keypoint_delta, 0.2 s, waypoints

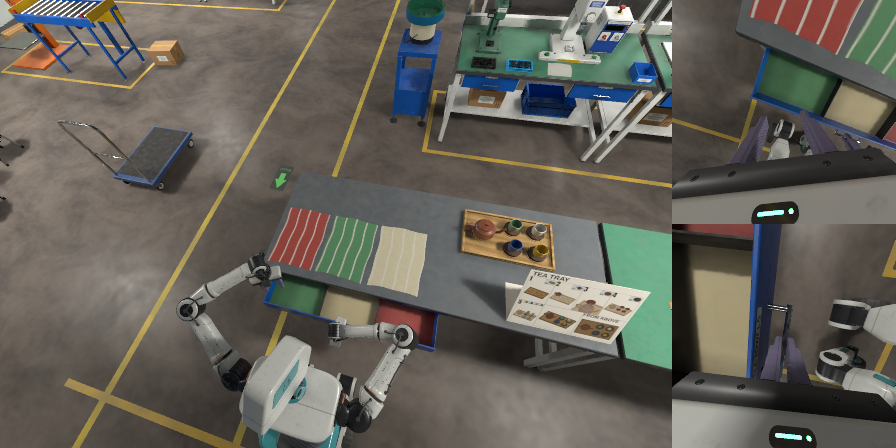R -99 1572 304, 4 99 14, -27 15 -95, 10. L -393 1317 467, 0 100 0, 97 0 23, 60. Base. Camera 2284, -7 85 52, 100 8 0

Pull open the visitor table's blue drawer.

R497501493497502489502498508 L500500500 B500500500
